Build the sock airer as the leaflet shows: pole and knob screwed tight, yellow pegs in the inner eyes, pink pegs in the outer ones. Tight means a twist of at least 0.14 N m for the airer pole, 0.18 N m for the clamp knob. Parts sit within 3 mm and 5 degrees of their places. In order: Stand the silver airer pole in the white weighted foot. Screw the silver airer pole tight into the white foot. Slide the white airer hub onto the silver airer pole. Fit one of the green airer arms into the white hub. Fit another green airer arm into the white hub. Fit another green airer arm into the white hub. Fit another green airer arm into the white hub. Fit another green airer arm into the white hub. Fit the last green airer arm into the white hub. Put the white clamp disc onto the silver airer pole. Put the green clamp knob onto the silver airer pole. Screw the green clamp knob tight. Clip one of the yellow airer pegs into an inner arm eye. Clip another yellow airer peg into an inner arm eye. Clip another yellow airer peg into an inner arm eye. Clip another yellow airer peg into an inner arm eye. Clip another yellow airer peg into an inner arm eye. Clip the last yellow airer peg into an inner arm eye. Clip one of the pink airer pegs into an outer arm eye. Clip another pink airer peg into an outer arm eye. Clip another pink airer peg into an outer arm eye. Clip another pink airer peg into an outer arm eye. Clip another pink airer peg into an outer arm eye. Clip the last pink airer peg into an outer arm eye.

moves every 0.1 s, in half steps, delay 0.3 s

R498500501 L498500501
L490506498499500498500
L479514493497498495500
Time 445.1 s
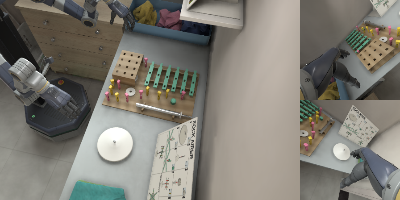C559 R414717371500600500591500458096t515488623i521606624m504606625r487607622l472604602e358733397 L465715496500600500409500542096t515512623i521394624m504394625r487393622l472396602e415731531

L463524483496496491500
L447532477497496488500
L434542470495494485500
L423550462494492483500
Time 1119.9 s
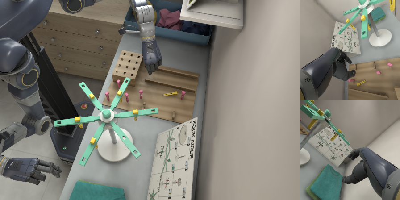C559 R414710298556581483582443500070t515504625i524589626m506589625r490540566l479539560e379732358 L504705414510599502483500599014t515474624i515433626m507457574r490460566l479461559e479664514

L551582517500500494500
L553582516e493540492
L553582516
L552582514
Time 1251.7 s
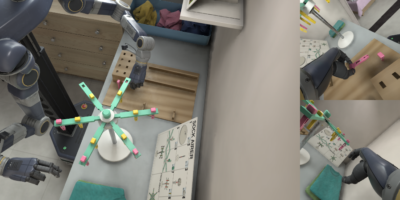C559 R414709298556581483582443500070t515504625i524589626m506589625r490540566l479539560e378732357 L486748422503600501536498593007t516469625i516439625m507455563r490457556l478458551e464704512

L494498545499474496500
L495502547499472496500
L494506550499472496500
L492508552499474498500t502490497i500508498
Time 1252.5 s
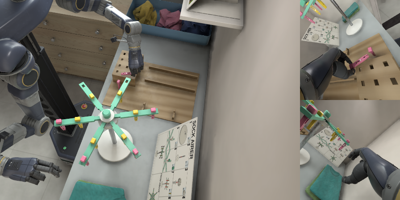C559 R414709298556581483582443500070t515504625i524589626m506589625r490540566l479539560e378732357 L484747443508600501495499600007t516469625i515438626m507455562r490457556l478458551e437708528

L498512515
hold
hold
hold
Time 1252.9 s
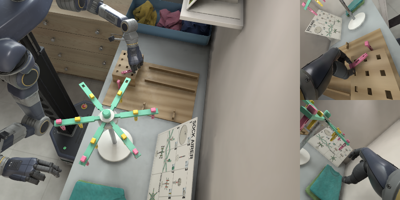C559 R413709298556581483582443500070t515504625i524589626m506589625r490540566l479539560e378732357 L483751451508600501484500599007t517468624i515438626m507455562r490457556l478458551e425708531

L501504502499500498500t500492497i502510497
L501506502501500496500
L499506502500500494500
L499506502500500494500
L501508502
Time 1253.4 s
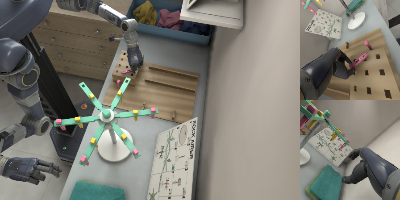C559 R414709298556581483582443500070t515504625i524589626m506589625r490540566l479539560e378732357 L483751451509600501484500599007t517468624i515438626m507455562r490457556l478458551e424708531

L501508502
hold
L498506501
hold
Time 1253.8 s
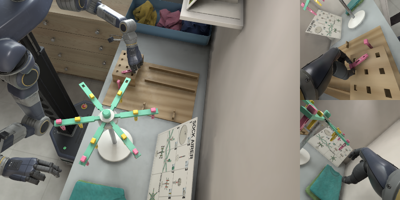C559 R413709298556581483582443500070t515504625i524589626m506589625r490540566l479539560e378732357 L483752451513599502484500599007t516469624i516438626m507455562r490457556l478458551e422709531

hold
hold
Lt500495499i501505499
Lt500499500i500500501
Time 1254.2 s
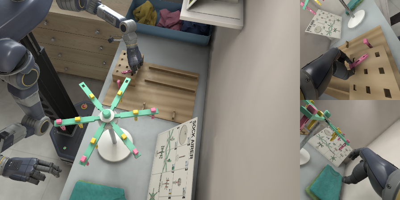C559 R414709298556581483582443500070t515504625i524589626m506589625r490540566l479539560e378732357 L483753452512599502484500599007t516469624i516438626m507455562r490457556l478458551e422709531

Lt500502500i500498500
Lt500503500i499497500
Lt500504500i500496499
Lt500507500i500491500m500500502r500501502l500501501
Lt500505500i500491500m500503504r500503503l501503503
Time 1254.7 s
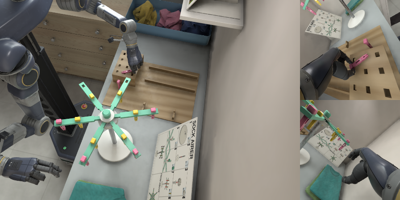C559 R414709298556581483582443500070t515504625i524589626m506589625r490540566l479539560e378732357 L483753452512599502484500599010t516471624i516437626m507455562r490457556l478458551e422709531

Lt499503500i499495500m500500507r500502506l500501504
Lm500500506r500501504l500501503
Li499501500m499500506l500501506
Li500501500m499500505r500500502
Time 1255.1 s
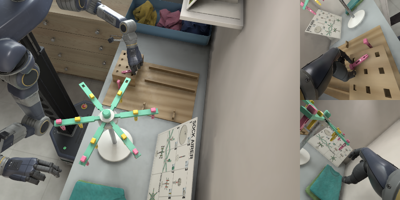C559 R414709298556581483582443500070t515504625i524589626m506589625r490540566l479539560e378732357 L483753452512599502484500599019t516477624i516428626m507457565r490459558l479460553e422709531

Lm500500502
Lm500500502r500500502
Lm500500501r500500502
Lr500500502
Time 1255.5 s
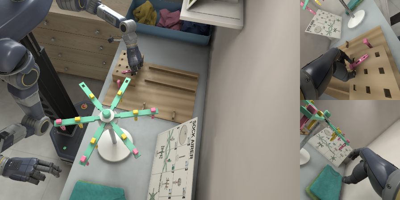C559 R414709298556581483582443500070t515504625i524589626m506589625r490540566l479539560e378732357 L483753452512599502484500599020t515477624i515428626m506457573r490460562l478461559e422709531

L501502502501500502500r500500502
L501498502498500507500
L502494501498500513500
L504492501497498520500
L504492501495498524500
L504494501494500529500
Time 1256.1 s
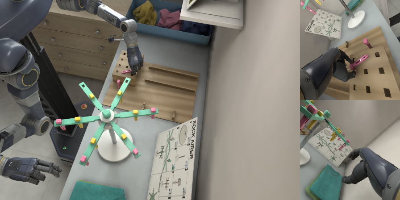C559 R414709298556581483582443500070t515504625i524589626m506589625r490540566l479539560e378732357 L483753452510599501484500599020t515477624i515428626m506457574r490460566l478461559e423709531

L504498501495500533500
L504500501495498533500
L505500503494498531500
L505500503494500531500
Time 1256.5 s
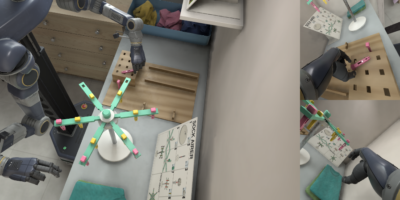C559 R414709298556581483582443500070t515504625i524589626m506589625r490540566l479539560e378732357 L484750452492600498484501599020t515477624i515428626m506457574r490460566l478461559e430708531

L504502501495500533500
L504504501495498533500
L506506500495498533500
L506506500494498531500
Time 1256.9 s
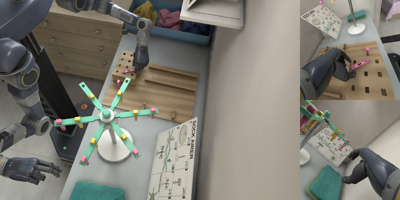C559 R414709298556581483582443500070t515504625i524589626m506589625r490540566l479539560e378732357 L484750452468595494483501598020t515477624i515428626m506457574r490460566l478461559e438707528

L504506501494500531500e533496486
L502508501494500531500
L503508503495498533500
L504508501495498533500
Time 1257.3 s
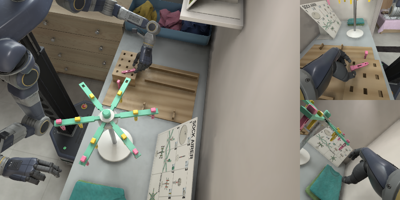C559 R414709298556581483582443500070t515504625i524589626m506589625r490540566l479539560e378732357 L485750452446583489481500598020t515477624i515428626m506457574r490460566l478461559e446707525

L504508501494500531500
L502510499495500526500
L500508500495498520500
L500506500498500515500
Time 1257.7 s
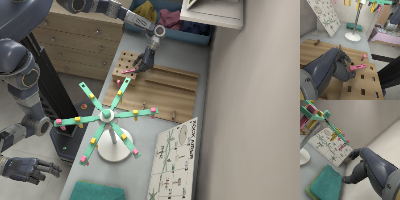C559 R414709298556581483582443500070t515504625i524589626m506589625r490540566l479539560e378732357 L485750452427567486481500598020t515477624i515428626m506457574r490460566l478461559e452707520

L498506501498500509500
L498504501499500504500
hold
hold
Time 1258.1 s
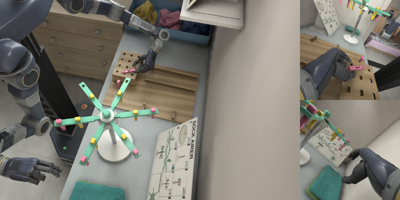C559 R414709298556581483582443500070t515504625i524589626m506589625r490540566l479539560e378732357 L485751452417553483480500598020t515477624i515428626m506457574r490460566l478461559e456707516

hold
L498506501
L496508499
L494512500
L496514499
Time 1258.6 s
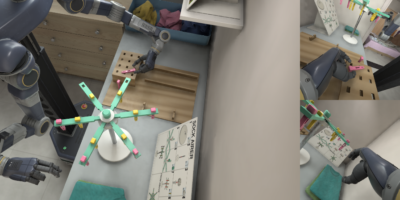C559 R414709298556581483582443500070t515504625i524589626m506589625r490540566l479539560e378732357 L485751452416552483480500598020t515477624i515428626m506457574r490460566l478461559e457708515

L498514501e502496501
L498512501
L498510501
L498510501499500498500
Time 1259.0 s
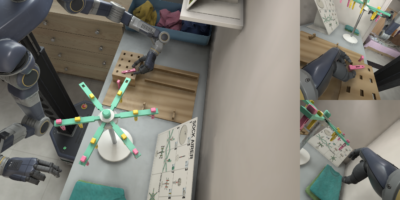C559 R414709298556581483582443500070t515504625i524589626m506589625r490540566l479539560e378732357 L484753452416552483480500598020t515477624i515428626m506457574r490460566l478461559e456708515

L498508501
R498502501 L498502501500500500500
hold
Lt499501500
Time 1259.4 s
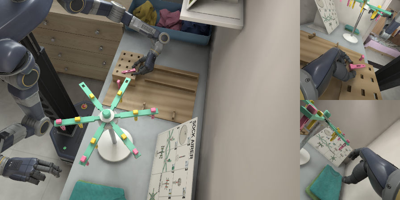C559 R414709298556581483582443500070t515504625i524589626m506589625r490540566l479539560e378732357 L484754452416552483480500598020t516477624i516428626m506457574r490460566l478461559e457708515

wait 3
Lt499497500i500505500
Lt500496500i500506500
Li500506500
Lt499496500i500506500
Lt499496500i500506500
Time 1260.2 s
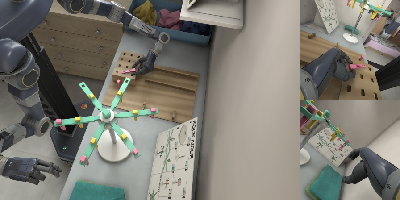C559 R414709298556581483582443500070t515504625i524589626m506589625r490540566l479539560e378732357 L484754452416552483480500598018t515477624i515431626m506457574r490460566l478461559e457708515

Li500506500
Lt500496500i501507500
Lt499499500i500503499
L498502501t500495499i501506498m500500499r500500499
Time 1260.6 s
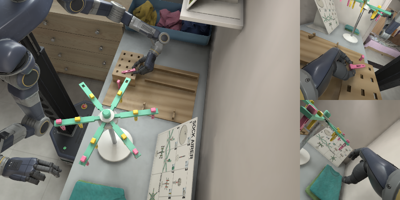C559 R414709298556581483582443500070t515504625i524589626m506589625r490540566l479539560e378732357 L484754452416552483480500598010t515472624i515438626m506457574r490460566l478461559e457708515

Lt500493498i501506497m500500497r500500497l501499497
Lt500495499i501504499
Lm500500497r500500497
Lm500500497r500499498l500499498
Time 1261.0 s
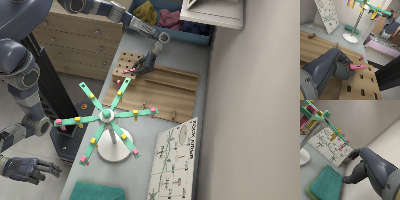C559 R414709298556581483582443500070t515504625i524589626m506589625r490540566l479539560e378732357 L484754452416552483480500598009t515472625i516441626m506457573r490460565l478461559e457708515

Lr500499498
hold
hold
L500498500
L500492500
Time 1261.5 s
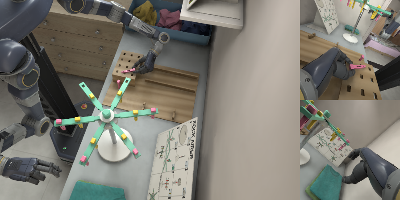C559 R414709298556581483582443500070t515504625i524589626m506589625r490540566l479539560e378732357 L484754452416552483480500598008t515471625i516440626m506456569r490459561l479459555e457708515

L501488502
L501484502
L498484501
L498488501
hold
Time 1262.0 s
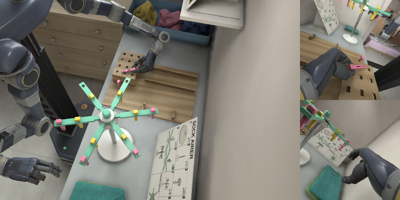C559 R414709298556581483582443500070t515504625i524589626m506589625r490540566l479539560e378732357 L484752452416552483480500598008t515472625i516440626m506456569r490459561l479459555e457708516

L500500500
hold
L498502501t501496499m500500499
hold
